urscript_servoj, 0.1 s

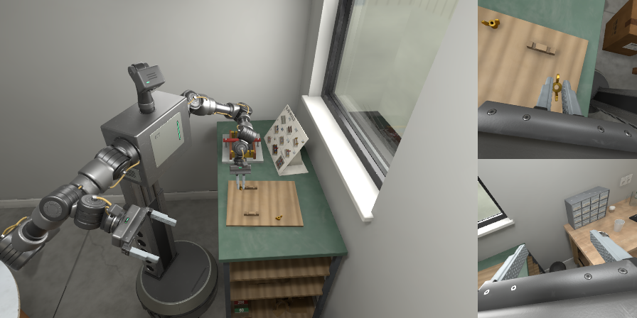R joints -28 79 74 133 -65 -5 -65, 461 -475 556, 93 21 -31, 21 -98 -1, 110. L joints 40 55 -62 130 -61 -29 -101, 386 208 129, 23 -44 -87, -89 -45 0, 17. Torso joints 928. Base. Camera 853 -840 1229, -32 71 -62, 91 42 0
servoj([-0.4805, 1.3765, 1.2963, 2.3285, -1.1297, -0.0825, -1.1317]) # right
rq_move(0) # right
servoj([0.7030, 0.9671, -1.0849, 2.2691, -1.0685, -0.4985, -1.7601]) # left
rq_move(217) # left
set_torso([0.928])
set_base([0.000, 0.000, 0.0000])

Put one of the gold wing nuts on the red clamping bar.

servoj([-0.4808, 1.3757, 1.2959, 2.3261, -1.1295, -0.0817, -1.1342]) # right
servoj([0.6146, 1.1315, -1.0259, 2.2738, -0.9401, -0.5112, -1.7062]) # left
rq_move(254) # left
